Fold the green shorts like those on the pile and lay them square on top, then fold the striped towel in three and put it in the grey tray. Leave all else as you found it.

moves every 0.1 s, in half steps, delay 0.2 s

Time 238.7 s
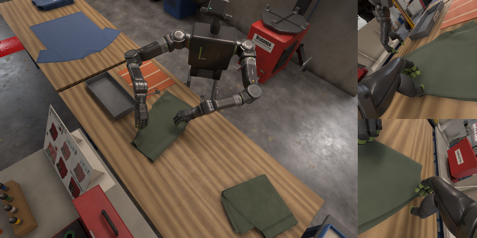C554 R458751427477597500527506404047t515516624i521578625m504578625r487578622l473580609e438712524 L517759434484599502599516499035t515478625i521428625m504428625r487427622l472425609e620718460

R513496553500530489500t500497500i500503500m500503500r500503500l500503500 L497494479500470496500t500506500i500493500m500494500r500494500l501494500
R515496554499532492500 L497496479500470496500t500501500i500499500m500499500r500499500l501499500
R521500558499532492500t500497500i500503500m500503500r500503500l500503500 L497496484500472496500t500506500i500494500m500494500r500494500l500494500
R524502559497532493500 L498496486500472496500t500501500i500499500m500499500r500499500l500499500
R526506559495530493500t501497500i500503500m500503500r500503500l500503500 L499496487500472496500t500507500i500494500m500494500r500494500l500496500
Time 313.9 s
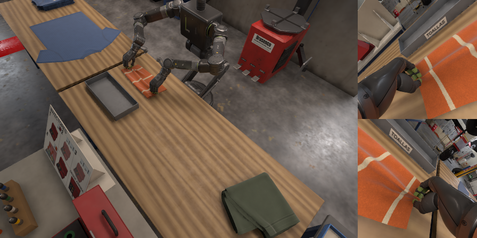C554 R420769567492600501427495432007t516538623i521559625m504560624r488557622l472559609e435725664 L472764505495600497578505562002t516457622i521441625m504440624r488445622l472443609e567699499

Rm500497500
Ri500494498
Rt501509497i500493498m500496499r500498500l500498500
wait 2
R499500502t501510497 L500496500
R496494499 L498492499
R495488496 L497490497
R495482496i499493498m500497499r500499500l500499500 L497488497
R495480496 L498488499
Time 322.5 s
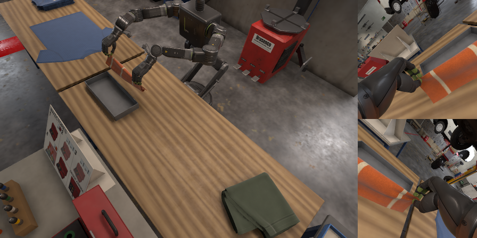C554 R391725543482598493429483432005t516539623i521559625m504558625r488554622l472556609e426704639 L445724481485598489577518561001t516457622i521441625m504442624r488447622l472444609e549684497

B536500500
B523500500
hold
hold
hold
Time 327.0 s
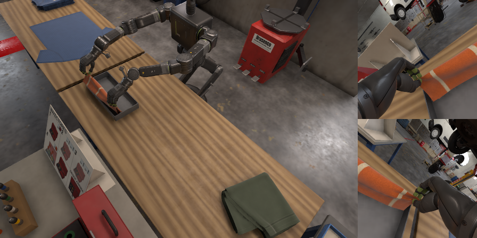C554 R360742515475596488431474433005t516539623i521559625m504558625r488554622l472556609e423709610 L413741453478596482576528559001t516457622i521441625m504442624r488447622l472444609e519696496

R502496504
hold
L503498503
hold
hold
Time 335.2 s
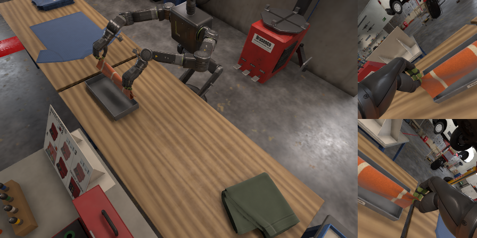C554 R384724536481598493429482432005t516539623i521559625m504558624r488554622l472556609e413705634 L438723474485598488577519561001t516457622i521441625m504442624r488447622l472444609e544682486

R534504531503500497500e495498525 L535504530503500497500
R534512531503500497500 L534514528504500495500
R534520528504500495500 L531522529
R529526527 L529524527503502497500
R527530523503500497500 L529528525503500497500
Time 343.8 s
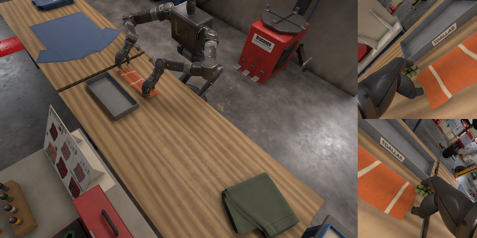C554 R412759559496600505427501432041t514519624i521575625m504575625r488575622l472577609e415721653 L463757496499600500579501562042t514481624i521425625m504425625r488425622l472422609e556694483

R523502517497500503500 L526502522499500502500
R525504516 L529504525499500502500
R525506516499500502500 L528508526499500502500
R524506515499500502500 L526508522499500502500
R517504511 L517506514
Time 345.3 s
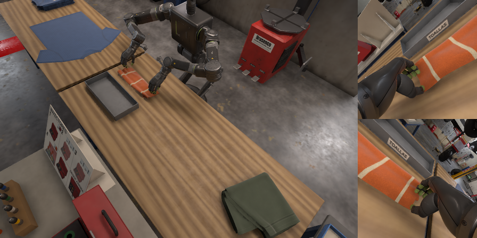C554 R420762564490599500427493432033t515524624i521572625m504573625r488570622l472572609e417725657 L472762504493600495578508562036t515478624i521427625m504427625r488429622l472426610e561698482

R507514501492498506500t500508500i500491500m500495500r500495500l500495500 L505512504494500508500t500496500i500505500m500505500l500506500
R506510502495498506500t500503500i500495500m500495500r500495500l500495500e502502507 L503510503495500506500t500496500i500505500m500505500r500505500l500505500
R504508501t500504500i500494500r500496500l500496500 L503510503t500496500i500505500m500505500l500505500
R502508501t500501500i500499500m500499500r500494500l500494500 L502510501t500496500i500504500m500504500r500502500
R502510501t500506498i500496499m500498499r500495500l500495500 L502510501t500496499m500501499
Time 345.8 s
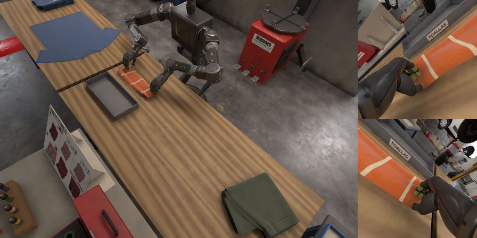C554 R421766564484599495429485432018t515530624i521563625m504563625r488563622l472565609e418727659 L473765504487599490578516561020t515471625i521436625m504436625r488437622l472434610e562702482

R502510501t500502500i500499500m500499500r499500500l500500499 L500510503t500499500m500501500
R502510501t500503499i500497499r500496500l500496500 L500508503t500497499i500502499m500501500r500505500l500504500
R500508503t499498501i500501500r500503500l500503500 L502508501t500492498i500505499m500503500r500506500l500505500
R500504503t500501500i500499500m500499500r500498500l500498500 L502506501t501487496i499507498m500504499
Rt500503500i500498500r500497500l500497500 Lt501490497
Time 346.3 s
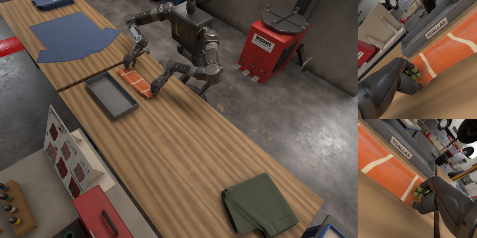C554 R421769564484599494429485432010t516535623i521559625m504560625r487558622l472560609e418728659 L473768504487599490578516561012t515466624i521440625m504439625r487441622l472439610e562703482

R500504503t500501500i500499500r500498500l500498500 L503502503501500498500t501497499i500502499m500501499r500499500l500499500
R502502504501502498500t500497501i500502500m500502500r500504500l500504500 L505502504t500506501i500497500m500497500r500495500l500495500
R505502504t499492501i500506500m500505500r500509500l500507500 L506502505503500497500t500513503i500493501m500493501r500491500l500493500
R505502504503500497500t499493501i500504500m500503500r500506500l500506500 L506502505t499512503i500495501m500496501r500493500
R506502505t499488501i500507500m500506500r500507500l500507500 L506500505503500497500t499515503i500491501m500494501r500492500l500492500
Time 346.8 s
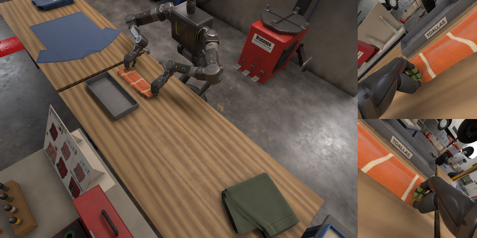C554 R421769564485599495428485432008t516537623i521560625m504561625r487559622l472561609e418728659 L473768505487599491578516561005t516460622i521441625m504440624r488442622l472439610e562703482

R505502507503500497500i500503500m500502500r500503500l500504500 L506502505i501494501m500498500r500497500l500496500
R506502505t500484501i500507500m500506500r500506500l500506500 L506504505503500497500t500517501i501490500m500494500r500494500l500494500
R506502505503500497500t500486502i500504501m500503501r500502500l500503500 L506504505t500513501i501495500m500499500r500499500l500499500
R508502506t501483502i500509501m500508501r500505500l500506500 L508504506503500497500t500519501i500490500m500494500r500495500l500495500
R506502508504500498500t501484502l500503500 L508506506501500496500i500494500m500497500r500498500l500497500
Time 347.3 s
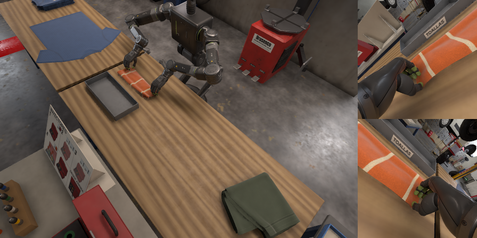C554 R422769565487599496428488432023t515529623i521567625m504567625r487568622l472570609e418728659 L474768506489599493578513561024t515471624i521431625m504433625r487432622l472430610e562703482

Rt501481501i500510501m500510500r500506500l501505500 L507504504501500496500t500519501i500491500m500494500r500494500l500494500
R505504504503500497500t500482500i500509500 L507506504503500497500t500518500i500494500
R505504504t500483500m500507500 Lt501516500
Ri500506500l500501500 Li499499500
Rt500493501i500503500m500503500r500498500l500499500 Lt501498501i499501500m500501500r500504500l500503500
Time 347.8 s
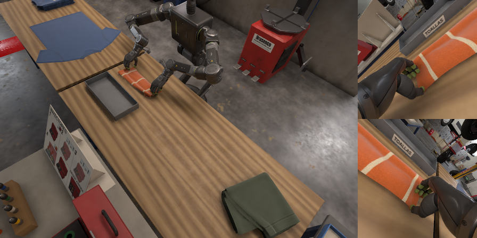C554 R423769566489599498428490432041t515519624i521575625m504575625r487575622l473576609e418728659 L475768506491599494578511561045t515484624i521421625m504427625r487426622l472424610e562702482

Rt500512500i500495500m500497500r500496500l500496500 Lt501488500i500505500m500503500
Rt501521498i500491499m500495499 Lt501482498i500508499m500504499
Rt501523497i500490499m500494499
Lt501489498i500506499m500504499r500503500l501503500
Rt500506499i500494499m500497500r500497500l500498500 Lt500498500i500503500r500504500l501504500
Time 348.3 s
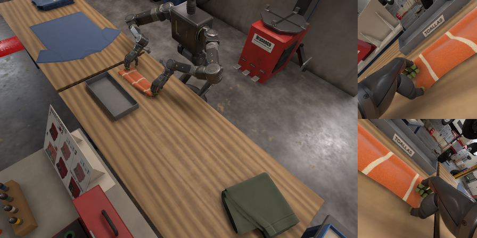C554 R424769566489599498428490432036t515523624i521574625m504575625r487571622l473573609e418728659 L475768507492600494578510561032t515474623i521426625m504429625r487429622l472427610e562702482

Rt500499501i500497500r500496500l500497500 L502500501t500502501i500501500m500502500l500504500
Rt500496502l500497500 Lt500504502i500500501m500501501r500503500l500504500
Rt499495502m500499501r500497500l500497500 Lt500505502
Lr500502500
Rr500498500l500498500 Lm500502500r500502500l500502499
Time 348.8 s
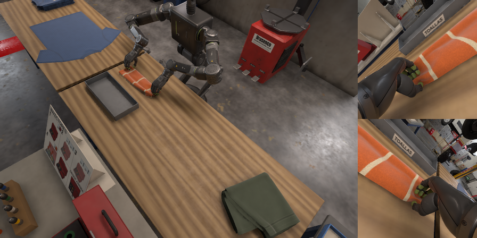C554 R424769566488599498428490432027t516529623i521570625m504571624r487567622l473569609e418728659 L475768507491599494578510561023t516469623i521429625m504433625r488434622l472432610e562703482

Rt500499500m500499500r500498500l500498500 Lr500502500
Rt500499500 Lr500502500l500502500
Rt500498500
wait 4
Lt499504501
Rt500502500i500498500m500499500 Lt500502501i500502500m500501500
R502504504t501507499i500495500m500497500 L503504503t500497500i500504500m500502500
Rt501512497i500493499m500496499 Lt501492498i500506499m500503499
Rt501512497i500492499m500496499l500499500 L502504501t500493499i500506499m500503500r500501500l500501500
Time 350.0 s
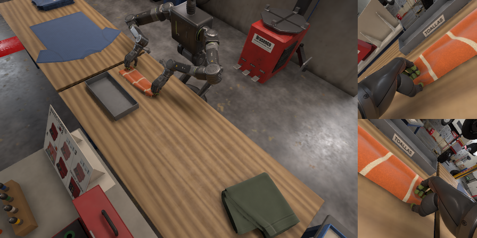C554 R424769566488599498428490432027t515528624i521569625m504570625r487564622l473567609e418728659 L475768507491599494578511561022t515469623i521430625m504435625r488437622l472435609e562703482

Rt501509497i500492498m500496499r500498500l500498500 Lt501493498i500506498m500504499r500502500l500502500
R502504501503500497500t500505499 L500502500503500497500t500494499i500505499
R502504501505500497500m500498500r500498500l500498500 L502504501504500495500i500505499m500503499r500503500l500503500
R502504501507500495500t500502500 L502502501504500495500t500496499
R503504503505500494500i500496500m500498501r500498500l500498500 L503502503502500494500i500505499m500503500r500502500
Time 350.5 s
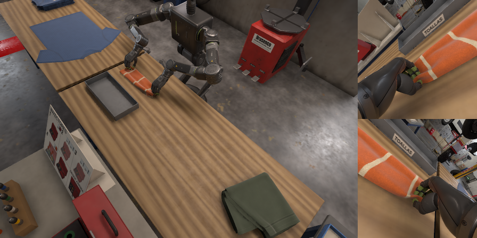C554 R423769566489599499428491432008t516540621i521562624m504564624r487563622l473565609e418728659 L475769507493600495578509561007t516460621i521436624m504440624r488439622l472437609e562702482

Rt500502500 Lt500496499l500501500
R502506504i500496500m500498500r500498500l500498500 Lr500501500l500501500
Rt500503499i499495499r500498500l500498500 L502504501501500498500i500504499m500502499r500502500l500502500
Rt500503499m500498500r500498500l500498500 Lt501496499
Rr500498500l500498500 Li500505500m500503500
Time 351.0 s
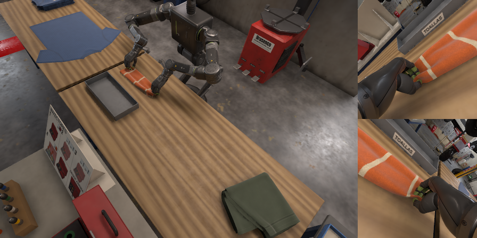C554 R423769566491600500427494432005t516541621i521561624m504562624r487560622l472562609e418727658 L475768507495600496579507561005t516460621i521438624m504441624r488442622l472440609e561702482

Ri500495499m500498500
Rt500503499 Lt500495498
Rt500504499r500499500 Lt500494498i499505499m501503499r500502500l500502500
Ri500495499l500499500 Lt501493498i499506498m501504499
Rm500499500
Rt500504499m500498500r500499500
Rt500505499i500494499l500499500
hold
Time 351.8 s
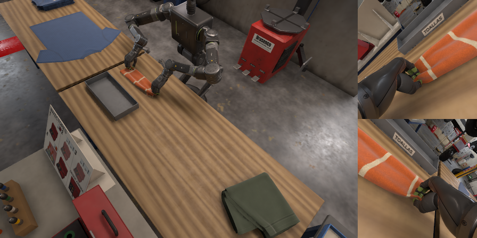C554 R423769566491600500427494432003t516542622i521560625m504559624r487557622l472559609e418727658 L475768507494600496579507561004t516460622i521439624m504443625r488445622l472443609e561702482

Rr500499500l500499500
R502504504t500506498i500493498m500498500r500498500l500498500 L504502501
R502500504 L503496500
R503494503m500497500 L503490500e497486500
R503488503t500507498i499493498 L502486501l500501500e498486499
R502484501m500498499r500499500 L500480500r500501500
R500480500i499492498m500498499l500499500 L500478500
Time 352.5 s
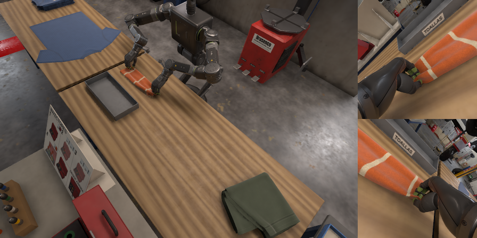C554 R424768566492600501427495431002t516542622i521559625m504558625r487555622l472557609e417727658 L475767507495600497579506561004t516460622i520439624m504443625r488445622l472443609e561700482

R500478500t500508497r500499500 L500476500
R500478500r500499500 L500480500
R500482500m500497499l500499500 L500484500
R500486500 L502486501
R502490501i500492497 L502490501t500492498
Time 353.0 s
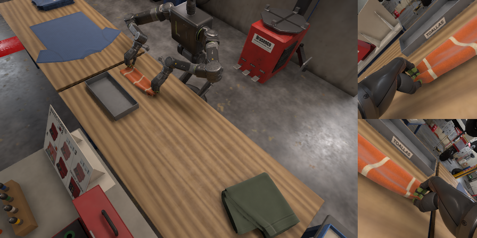C554 R423763566492600501427495431001t516542623i521559625m504557624r487554622l472556609e417725657 L475762506495600497579506561004t516460622i520439624m504443625r488446622l472444609e562698482

R502494501r500499500 L502494501
hold
Li500506498m500505498
Lr500501500l500501500
R498488499 L498488499
R496476499499500502500e495482496 L497476497499500502500
R494466498 L494466495497500503500
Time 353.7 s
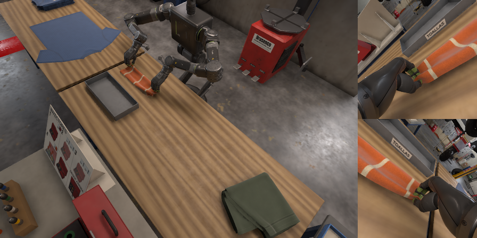C554 R423762566492600501427495431001t516542623i521558625m504557624r487553622l472555609e416725657 L475761506495600497579506561004t516460623i521439625m504443625r488446622l472444609e562697482

R494462498497500503500 L494464495
R494460495 L495462493499500502500
R492458494499500502500 L495458493497500503500t501492497
R491456495499500504500 L494456495497500503500
R493454496 L493454496497500503500e499476502
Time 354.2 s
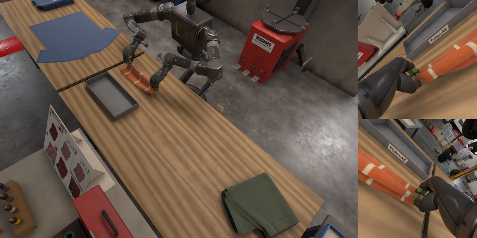C554 R421753564490600500428493431001t516542622i521558625m504557624r487553622l472555609e415720655 L473753504494600495579508561003t516460623i521439625m504443625r488447622l472445609e563693482

R493452496497500503500 L493454496497500503500e497472503
R490454497497500503500 L491452495497500503500
R491450495496500505500 L491450495496500505500
R493452496496500505500 L491450495496500505500
R491450495495500506500 L491450495495500506500
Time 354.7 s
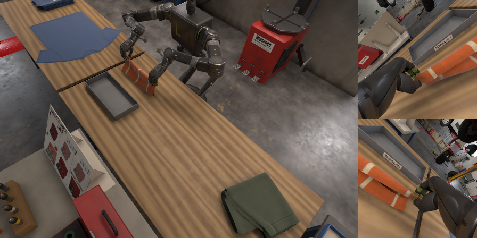C554 R419741563487599498428489432001t516542622i521558625m504557624r487553622l472555609e413715653 L471741503491599493578511561003t516459623i521439625m504443625r488447622l472445609e563688483

R491450495495500506500 L491448495495500506500
R491450495495500506500 L492448494495500506500
R494448495495500506500 L492448494495500506500
R494446495495498506500e495472493 L492446494495500506500
R492446494495498506500 L491446495493500505500e497476503
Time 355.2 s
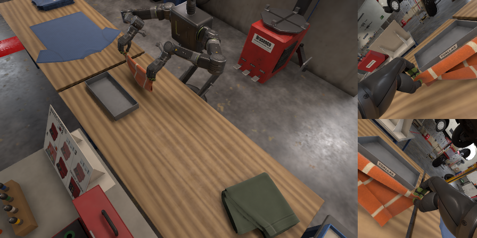C554 R416729561482598494428483432001t516542622i521558625m504557624r487553622l472555609e412710651 L468728501486598489578518560003t516459623i521439625m504443625r488447622l472445609e563684483

R490446494495500506500e497482497 L491446495495500506500t500492497e496474505
R491448492493500505500e498480490 L491448495495500506500
R491452492496500505500 L491450492495500506500
R488450492495500506500 L489450491495500506500
R488450492495500506500 L488448490495500506500
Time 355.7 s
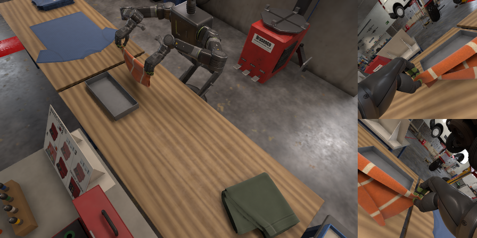C554 R413716559478597489430476433001t516542622i521558625m504557625r487553622l472555609e412703649 L465715499481597484577525559003t516459623i521439625m504443625r488447622l472445609e563679484

R488452492495500506500 L489452491495500506500
R489452491495500506500 L489452491495500506500e499482504
R488454490495500506500 L491456489495500506500e496478507
R489456491495500506500 L491456489495500506500
R489456491495500506500 L489456491495498506500
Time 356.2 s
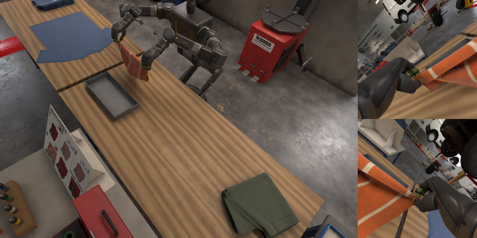C554 R410703556473595485431470434001t516542622i521558625m504557625r487553622l472555609e411698646 L462703496476595480575531558003t516459623i521439625m504443625r488447622l472445609e562674485

R489456491495498506500 L491456492495500506500
R489458491495498506500 L489458491495500506500
R489460491493500505500 L489460491496500505500
R489462491496500505500 L489462491496500505500
R489464491496500505500 L491462489496500505500
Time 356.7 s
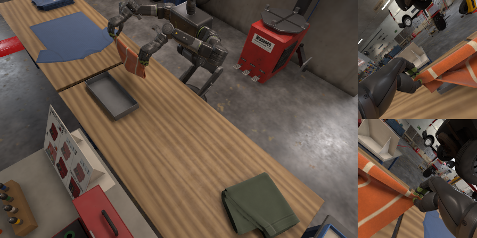C554 R406693553468593481434464434001t516542622i521558625m504557625r487553622l472555609e412694644 L459692493471593476573537557003t516459622i521439625m504443625r488447622l472445609e561671486

R491468492496500505500 L492464491496500505500
R494478495496500505500 L495476496496500505500
L498488499
hold
R500496503
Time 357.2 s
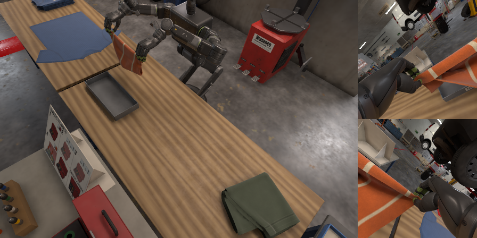C554 R404686550465591478435460436000t516542622i521559625m504557625r487553622l472555609e412692642 L456685491468591474572541556003t516459622i521439625m504443625r488447622l472445609e560670487

hold
hold
hold
hold
hold
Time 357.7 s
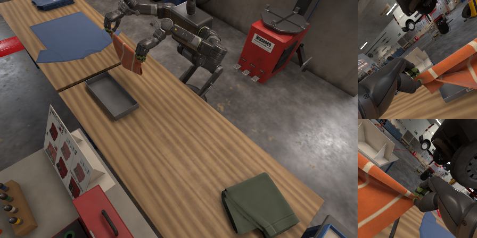C554 R403685551465591478435459436000t516542622i521559625m504557625r487553622l472555609e412692642 L456684490468591474572542556003t516459622i521439625m504443625r488447622l472445609e560670487

hold
hold
hold
hold
hold
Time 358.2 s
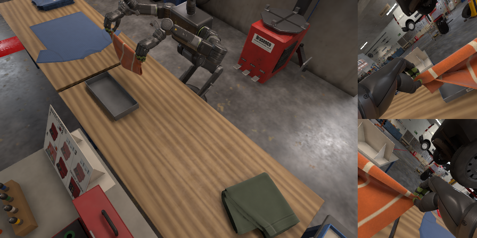C554 R403685551465591478435459436000t516542622i521559625m504557625r487553622l472555609e412692642 L456685490468591474572542556003t516459622i521439625m504443625r488447622l472445609e560670487

hold
hold
hold
hold
hold
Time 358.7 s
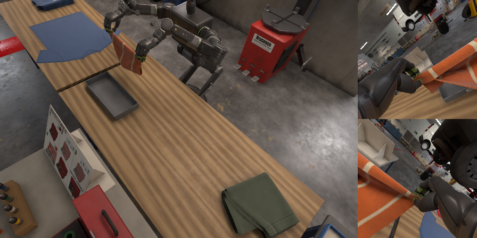C554 R403685551465591478435459436000t516542622i521559625m504557625r487553622l472555609e412692642 L456685490468591474572542556003t516459622i521439625m504443625r488447622l472445609e560670487

hold
hold
hold
R489500491e500496500 L489498491
R476502479 L474500481
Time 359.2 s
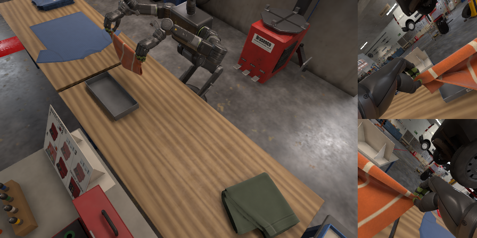C554 R403685551465591478435459436000t516542622i521559625m504557625r487553622l472555609e412692642 L456685490468591474572542556003t516459622i521439625m504443625r488447622l472445609e560670487

R466502472 L465504473
R466504469 L464506472e477500502
R468504470 L465506470
R465506470499500502500 L466504472
R465508470 L468506470499500502500
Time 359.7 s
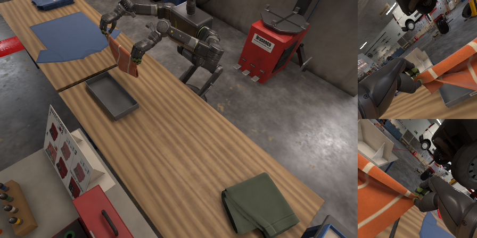C554 R396687544465591478435460436000t516542622i521559625m504557625r487553622l472555609e412692638 L448686485468591474572541556003t516459622i521439625m504443625r488447622l472445609e554670487

R465512467 L465510467
R463514466 L463514466
R462514468497500503500 L463514466499500502500
R462514468 L462514465e469504505
R462514468 L460516466
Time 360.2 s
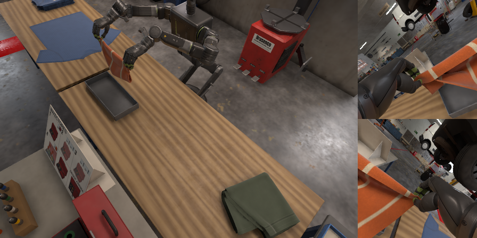C554 R386690535465591478435459436000t516542622i521559625m504557625r487553622l472555609e413694632 L439689476468591474572542556003t516459622i521439625m504443625r488447622l472445609e547673488

R457518464 L457518464
R453524460 L454522458499500502500
R448528456 L451528456
R450530457e514500462 L451530459
R457532464 L459534465
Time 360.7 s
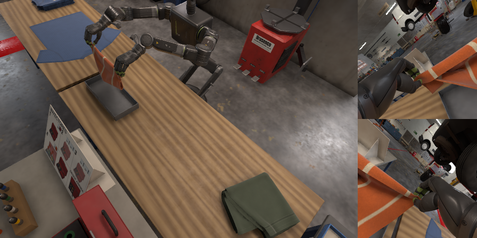C554 R375695526464591478435459436000t516542622i521559625m504557625r487553622l472555609e416695624 L427694466468591473572542555003t516459622i521439625m504443625r488447622l472445609e537676490

R466532472 L468536473
R480540483500500500500 L482540484
R491544495 L492544494500498500500
R500554503501500498500 L502554501501498498500e494522498
R506564508503500497500 L506562505503500497500e498522496
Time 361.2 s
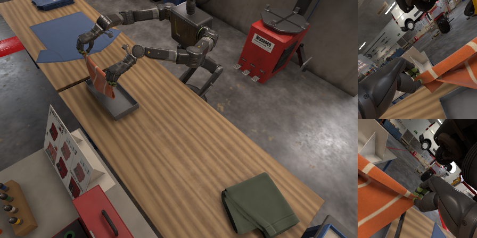C554 R365705518464591478435459436000t516542622i521559625m504557625r487553622l472555609e418698618 L418705458468591473572542555003t516459622i521439625m504443625r488447622l472445609e529682491

R509564508504500495500 L509564508504500495500e501522496
R512562510504500495500 L512562510504500495500
R517558517504500495500 L518556516504500495500
R525552524504500495500 L526552522504500495500
R534546528504502495500 L532546530504500495500
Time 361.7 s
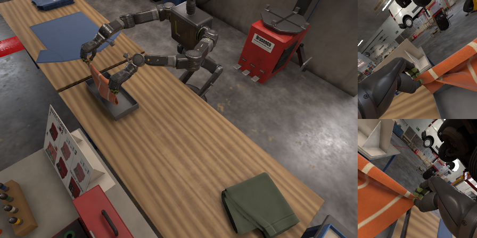C554 R367722519467593481434463435001t516542622i521559625m504557625r487553622l472555609e417707621 L420722459471593476573538557003t516459622i521439625m504443625r488447622l472445609e531688490

R540544534505502494500 L538546535504500495500
R541542535505500494500e493522536 L540542536504500495500
R541540535504500495500e493518536 L539540538505500494500
R541540538504500495500 L540538536505500494500
R541536538505500494500 L540534536504500495500e525506492
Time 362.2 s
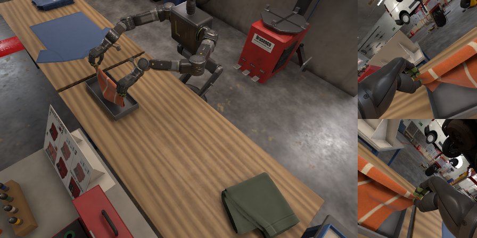C554 R376734527471594484432468434001t516542622i521558625m504557625r487553622l472555609e415713630 L428734467475594479574533558003t516459622i521439625m504443625r488447622l472445609e539692486

R541534535505500494500 L541534535504500495500
R542534533505500494500 L540532534505500494500
R541532535504500495500 L541534535505500494500
R541528535504500495500 L542530533504500495500
R540526536504500495500 L541528535504500495500
